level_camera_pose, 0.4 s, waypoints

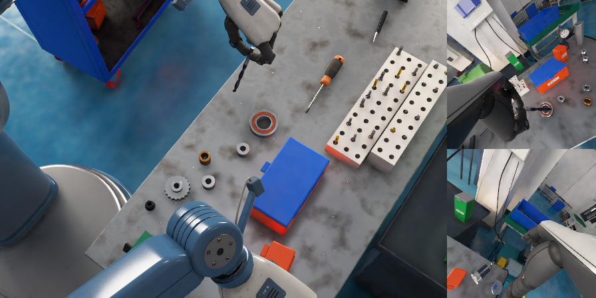R 64 950 116, 0 100 0, 81 0 -59, 136, tips 21 -15 175, 30 148 177, 6 149 178, -18 150 173, -40 147 146. L 28 1108 717, 0 100 0, -81 0 59, 0, tips 25 -54 154, 26 -79 156, 9 -63 91, -14 -60 82, -31 -58 74. Camera 1370, -3 92 39, 100 3 0
R516738279500600500581500441136t500500500i500500500m500500500r500500500l500500500 L507777429500600500419500559000t500500500i500500500m500500500r500500500l500500500

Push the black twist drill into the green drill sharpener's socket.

R516737279 L507776429500600500419500559001t500498499i501502498m500501501l501501501
